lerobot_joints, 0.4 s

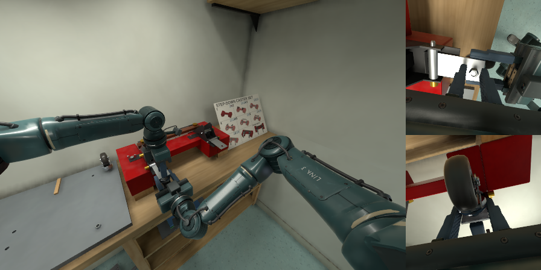R joints 80 17 -124 111 -29 -83 -60, 498 23 126, 93 36 0, -36 93 0, 43. L joints 100 14 -102 80 102 -83 -8, 499 24 154, 0 0 -100, -95 -31 0, 24. Torso joints 430. Base. Head -15 31. Camera 117 -24 521, 83 -23 -52, -27 -96 0
{"right_j1.pos": 80.0, "right_j2.pos": 17.3, "right_j3.pos": -123.7, "right_j4.pos": 111.0, "right_j5.pos": -28.5, "right_j6.pos": -83.3, "right_j7.pos": -60.4, "right_grip.pos": 39, "left_j1.pos": 100.2, "left_j2.pos": 13.7, "left_j3.pos": -101.7, "left_j4.pos": 79.6, "left_j5.pos": 101.5, "left_j6.pos": -82.9, "left_j7.pos": -8.0, "left_grip.pos": 22, "t1.pos": 430.0, "forward.pos": 0.0, "left.pos": 0.0, "turn_left.pos": 0.0, "pan.pos": -15.4, "tilt.pos": 31.0}

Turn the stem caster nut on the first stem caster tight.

{"right_j1.pos": 79.9, "right_j2.pos": 17.3, "right_j3.pos": -123.8, "right_j4.pos": 110.9, "right_j5.pos": -28.8, "right_j6.pos": -83.5, "right_j7.pos": -60.4, "right_grip.pos": 4, "left_j1.pos": 102.3, "left_j2.pos": 13.4, "left_j3.pos": -104.9, "left_j4.pos": 79.9, "left_j5.pos": 104.2, "left_j6.pos": -80.4, "left_j7.pos": 48.7, "left_grip.pos": 22, "t1.pos": 430.7, "forward.pos": 0.0, "left.pos": 0.0, "turn_left.pos": 0.0, "pan.pos": -15.4, "tilt.pos": 31.0}
